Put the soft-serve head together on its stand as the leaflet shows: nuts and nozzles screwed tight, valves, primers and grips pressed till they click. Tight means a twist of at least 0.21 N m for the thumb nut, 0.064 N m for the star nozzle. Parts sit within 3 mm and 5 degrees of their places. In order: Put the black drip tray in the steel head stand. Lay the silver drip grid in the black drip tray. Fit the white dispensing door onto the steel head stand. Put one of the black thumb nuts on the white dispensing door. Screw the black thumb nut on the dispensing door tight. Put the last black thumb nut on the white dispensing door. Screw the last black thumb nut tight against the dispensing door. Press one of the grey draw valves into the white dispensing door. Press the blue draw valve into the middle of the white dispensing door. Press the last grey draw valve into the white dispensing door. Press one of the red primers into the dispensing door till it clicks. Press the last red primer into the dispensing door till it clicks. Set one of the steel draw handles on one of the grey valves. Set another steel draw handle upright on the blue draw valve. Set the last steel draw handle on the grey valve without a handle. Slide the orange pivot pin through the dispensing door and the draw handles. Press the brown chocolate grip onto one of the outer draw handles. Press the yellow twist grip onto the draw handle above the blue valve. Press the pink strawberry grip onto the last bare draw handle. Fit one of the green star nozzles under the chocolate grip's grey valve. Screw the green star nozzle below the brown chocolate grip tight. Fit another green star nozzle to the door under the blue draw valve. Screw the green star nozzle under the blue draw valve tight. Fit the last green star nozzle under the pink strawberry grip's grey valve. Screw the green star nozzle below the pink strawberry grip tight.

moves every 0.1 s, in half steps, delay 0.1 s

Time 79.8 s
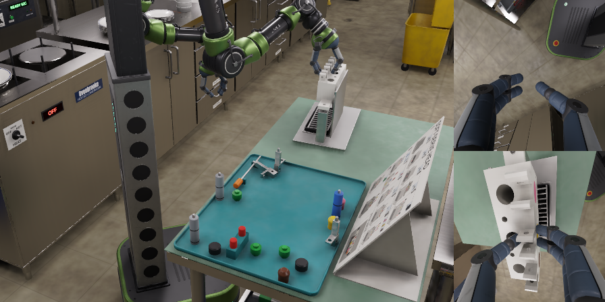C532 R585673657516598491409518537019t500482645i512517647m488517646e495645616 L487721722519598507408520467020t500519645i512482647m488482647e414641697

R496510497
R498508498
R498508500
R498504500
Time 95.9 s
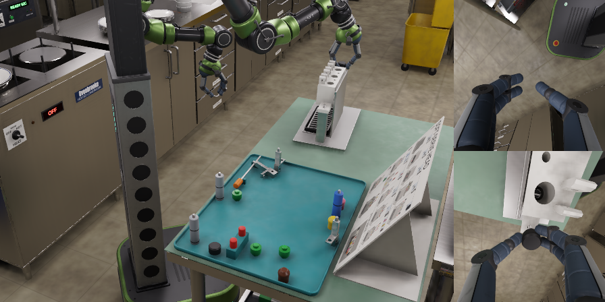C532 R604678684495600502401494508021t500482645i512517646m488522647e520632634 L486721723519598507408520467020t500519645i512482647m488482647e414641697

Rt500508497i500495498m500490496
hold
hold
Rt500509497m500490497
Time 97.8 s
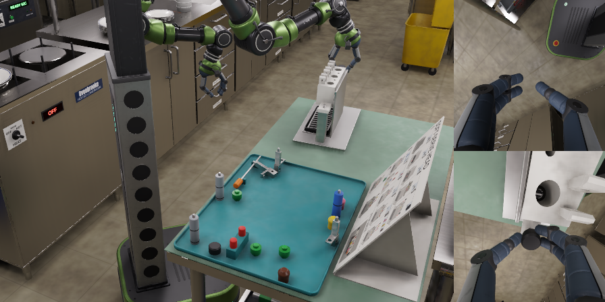C532 R604680684497600503400497508022t500481645i512517646m488522646e519633633 L486721723519598507408520467020t500519645i512482647m488482647e414641697

R498508500
R498512500
R498512502
R498512502
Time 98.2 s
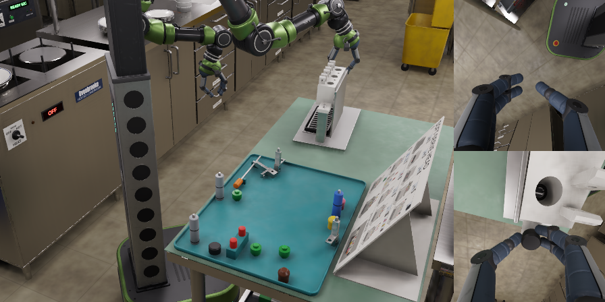C532 R604682684499600502400499508022t500481645i512517646m488522646e518634633 L486721723519598507408520467020t500519645i512482647m488482647e414641697

R498510500
R498510498
R498512498t500510497i500495499
R498498500t500512496i500494499m500488497
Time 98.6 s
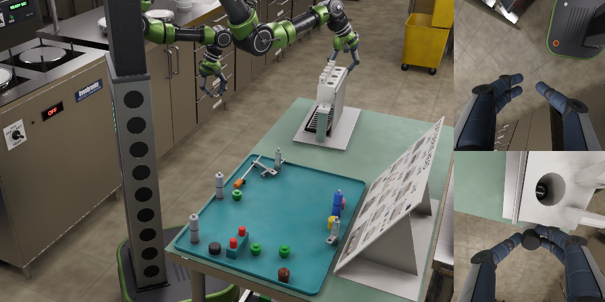C532 R604684684499600502400499508022t500481645i512517646m488522646e518634633 L486721723519598507408520467020t500519645i512482647m488482647e414641697

R500490500
Ri500493498
Rm500488496
hold
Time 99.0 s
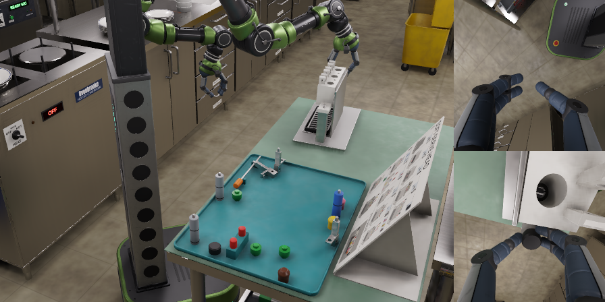C532 R604684684498600502400498508021t500482645i512518647m488522647e518634633 L487721723519598507408520467020t500519645i512482647m488482647e414641697

hold
R498498500502508500500
R498500500500528502500t500508497i500495498m500489496
R496502499500548502500
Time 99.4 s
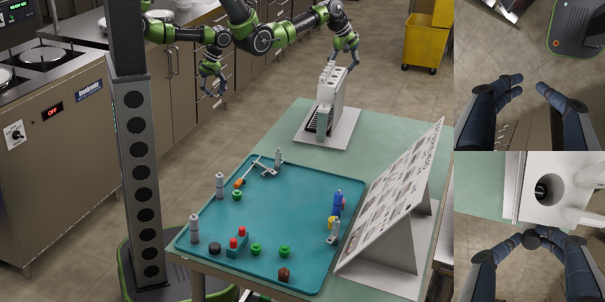C532 R604683684499600503401498511021t500482645i512518646m488522646e518634633 L486721723519598507408520467020t500519645i512482647m488482647e414641697

R496504499500562502500t500510497i500494498
R496504499500566502500t500512496i500493498m500488496
R496502499498568502500t500513495m500487496
R498500502498558502500
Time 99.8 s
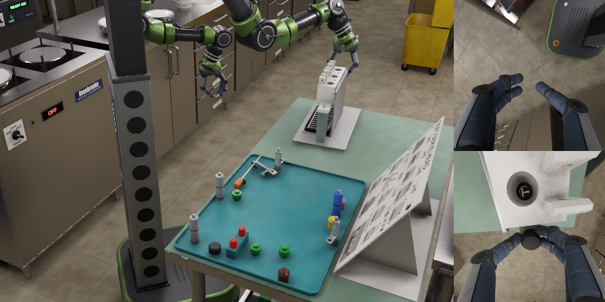C532 R603684684498600503410497544021t500481645i512517646m488521646e520631636 L486721722519598507408520467020t500519645i512482647m488482647e414641697

R498500502498538500500
R498500502500518500500i500492498
hold
hold
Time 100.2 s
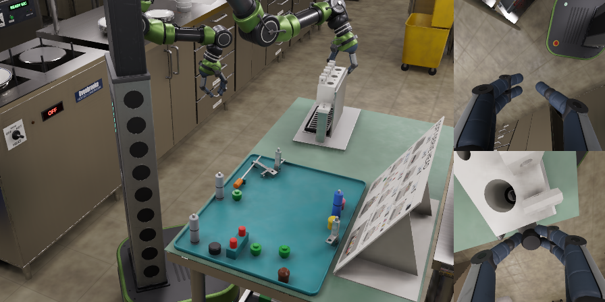C532 R603684684498600502422497562021t500481645i512517646m488521646e523628639 L486721722519598507408520467020t500519645i512482647m488482647e414641697

hold
R498498500
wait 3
Rt500509497i500495498m500491497
Rt500503499i500499499m500497499
Rt500499500i500501500m500501500
Rt500498500i500502500m500502500
Rt500497500i500503500m500503500
Rt500495500i500506500m500504500
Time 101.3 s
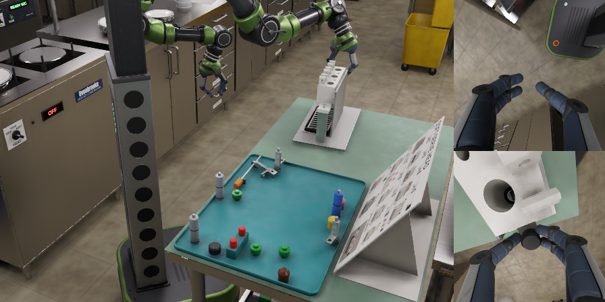C532 R603684684498600502422497562025t500479645i512519646m488523646e523628639 L486721723519598507408520467020t500519645i512482647m488482647e414641697

Rt500486500i500516500m500513500
Rt500479500i500522500m500520500
Rt500475500i500526500m500526500
Rt500474500i500527500m500527500
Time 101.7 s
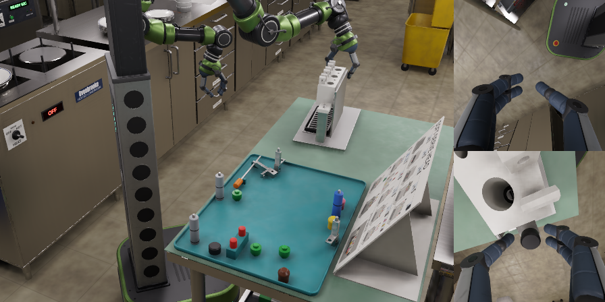C532 R603684684498600503422497562057t500462646i512536647m488538647e523628639 L486721723519598507408520467020t500519645i512482647m488482647e414641697

Rt500477500i500526500m500524500
Rt500481500m500519500
Rt500488499i500512499m500510499
hold
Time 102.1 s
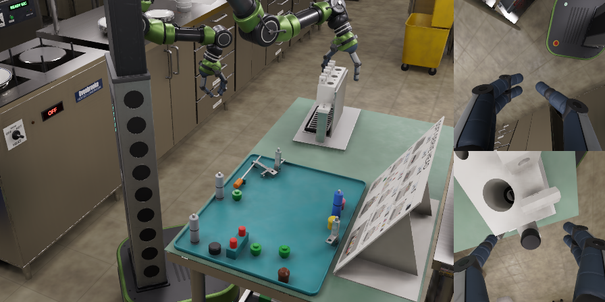C532 R603684684498600503422497562114t500435646i512564647m488567647e523628639 L486721723519598507408520467020t500519645i512482647m488482647e414641697

hold
R494498499502496502500t500499500
R490496500502494502500
R484496501503488505500
R477494502505484507500
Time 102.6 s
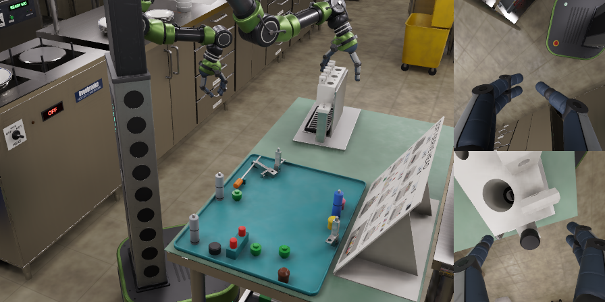C532 R603684684497600503421496561120t500431645i512568646m488568646e523629639 L486721723519598507408520467020t500519645i512482647m488482647e414641697

R475494504504482511500
R473492503506480511500
R471490505506478511500
R469490505506476511500
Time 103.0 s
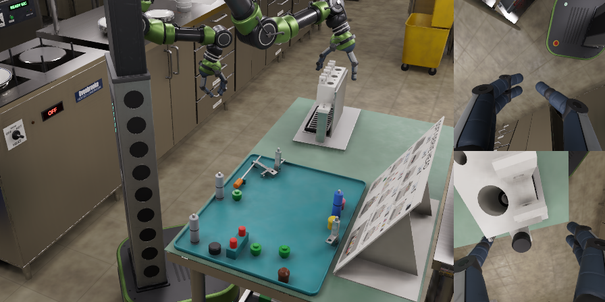C532 R599683685492600505416491553120t500431645i512568646m488568646e521630637 L486721723519598507408520467020t500519645i512482647m488482647e414641697

R469490505506476513500
R467490504506476513500
R459490501
R451492499
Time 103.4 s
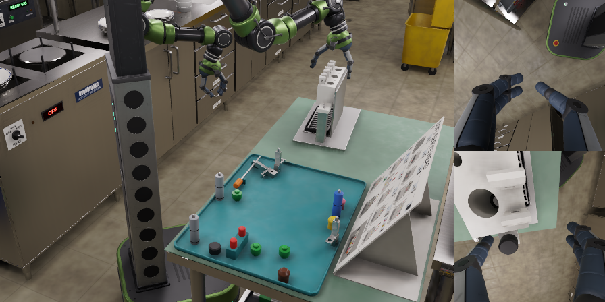C532 R593682686484598506410483540120t500431645i512568646m488568646e519632636 L486721723519598507408520467020t500519645i512482647m488482647e414641697

R450496505
R454500516
R464500530
R476498540t500506502
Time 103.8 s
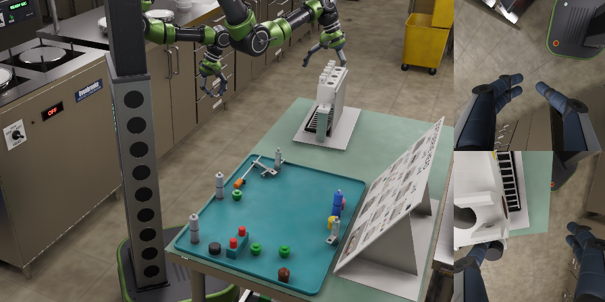C532 R586681687482598507409481538124t500427644i512568646m488568646e515635634 L487721722519598507407520468020t500519645i512482647m488482647e414641697

R493498548t500507502
R511496551
R529498544
R540500527
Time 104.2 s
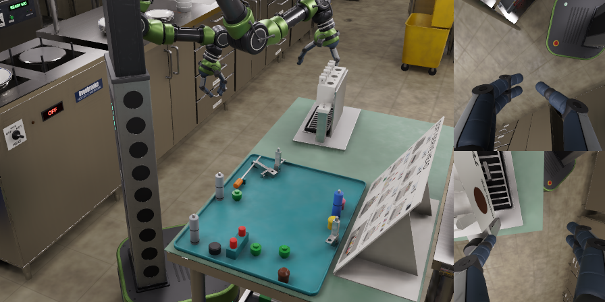C532 R583681693482598507410481539115t500436647i512568646m488568646e515633637 L486721722519598507408520467020t500519645i512482647m488482647e414641697

R542500503t500496499
R539498485t500495499
R528496466t500494499
R518498456t500493498
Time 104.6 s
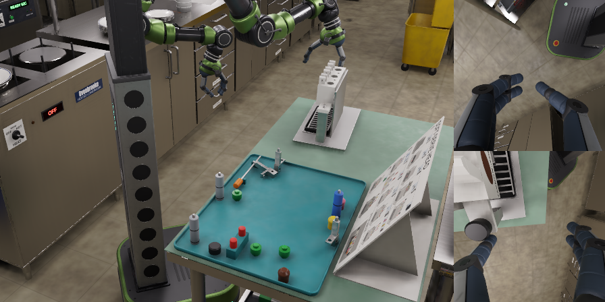C532 R590681697481598506409480537115t500436647i512568646m488568646e520630641 L487722723518598506408520467020t500519645i512482647m488482647e414641698

R501498449t500493498
R484498450
R470498462
R460498476t500503501
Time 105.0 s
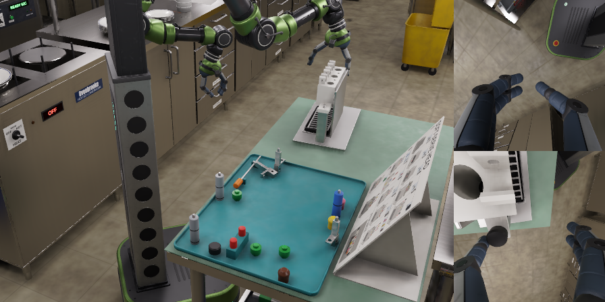C532 R592681690482598507409480536125t500426644i512568646m488568646e519632637 L487721723519598506407520467020t500519645i512482647m488482647e413641697

R458498495t500504501
R459498511t500506502
R466500529t500507502
R475500540t500508503
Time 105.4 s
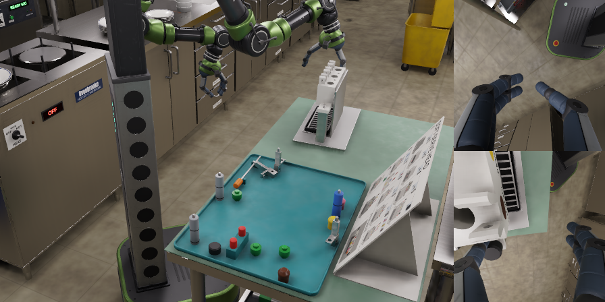C532 R586681687482598507409481537126t500425643i512568646m488568646e515635634 L486721722519598507408520468020t500519645i512482647m488482647e414641697

R491500549t500509503
R511500551t500506502
R529500540
R539498523t500499500
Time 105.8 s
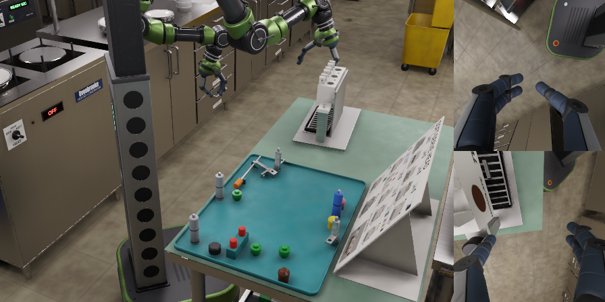C532 R583681693482598507410481538115t500435647i512568646m488568646e515633638 L486721722519598507408520467020t500519645i512482647m488482647e414641697

R540498501t500497499
R537496484t500496499
R530496469t500495498
R520496457t500493498
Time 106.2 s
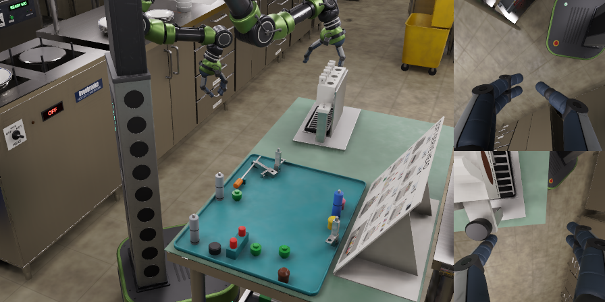C532 R590681697481598507409480536114t500437647i512568646m488568646e520630641 L487721723518598506408520467020t500519645i512482647m488482647e414641698

R503496452t500493498
R485498449t500495498
R469498460
R458500474t500502500
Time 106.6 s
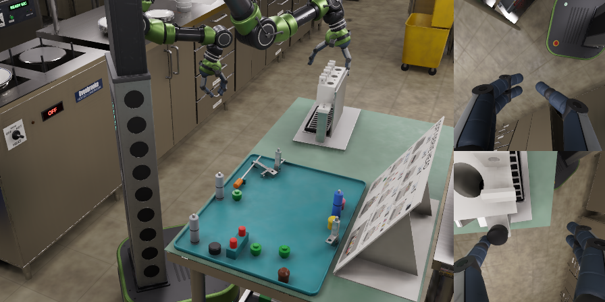C532 R592681690482598507409480536124t500427644i512568646m488568646e520631637 L487721723519598506407520467020t500519645i512482647m488482647e413641697

R456500496t500503501
R459500513t500505502
R466500529t500506503
R476500540t500509504
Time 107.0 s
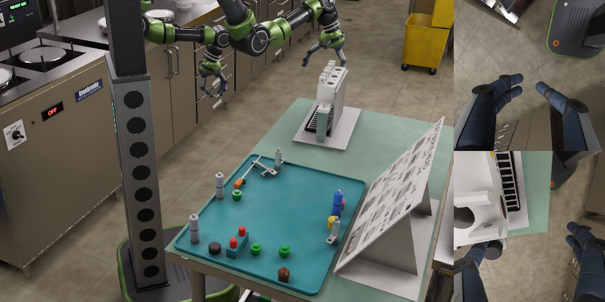C532 R586681687482598507409481538126t500424643i512568646m488568646e515635634 L486721722519598507408520468020t500519645i512482647m488482647e414641697

R493500550502496500500t500510504
R511500555t500508503
R530500548
R540500527t500499499
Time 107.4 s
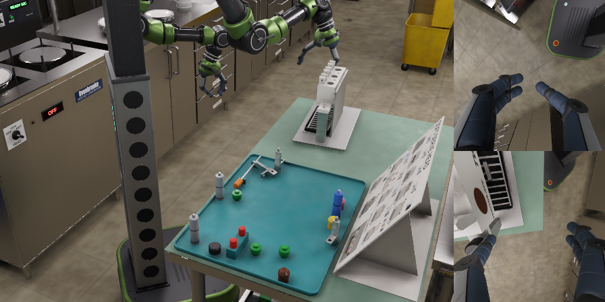C532 R583681693482598507410481539115t500436647i512568646m488568646e515633638 L486721722519598507408520467020t500519645i512482647m488482647e414641697

R544498504t500497499
R540496483t500496498
R528494468t500496498
R515496460
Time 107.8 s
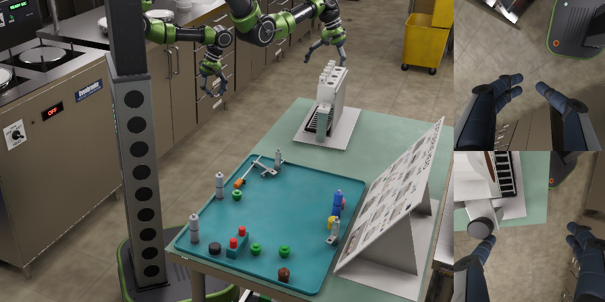C532 R591681697481598506409480537117t500434647i512568646m488568646e520629641 L487722723518598506408520467020t500519645i512482647m488482647e414641698

R502498456t500497499
R488500455t500498500
R470500464
R460500476t500502501
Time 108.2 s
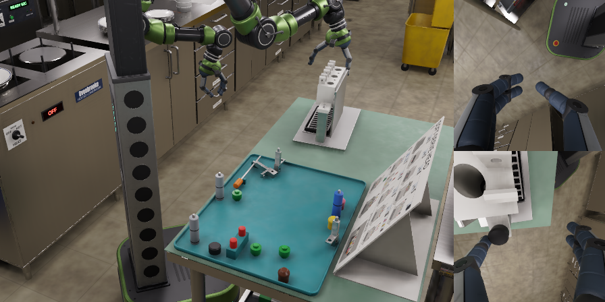C532 R593681690482598507409480536122t500429644i512568646m488568646e520631637 L486721723519598506408520467020t500519645i512482647m488482647e413641697

R452500493
R454500510t500506502
R461498527t500507503
R474498542t500510503
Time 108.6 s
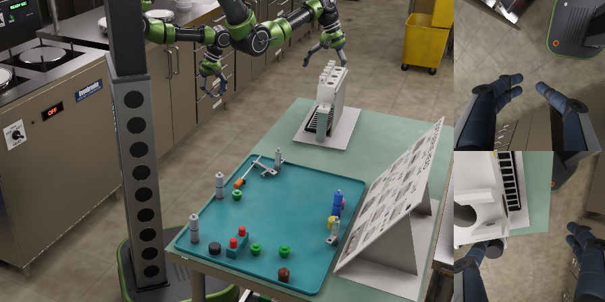C532 R586681687482598507409481537126t500424643i512568646m488568646e515635634 L487721722519598507407520468020t500519645i512482647m488482647e414641697

R493496552t500510503
R513496553t500507502
R531498544
R538500525t500498500
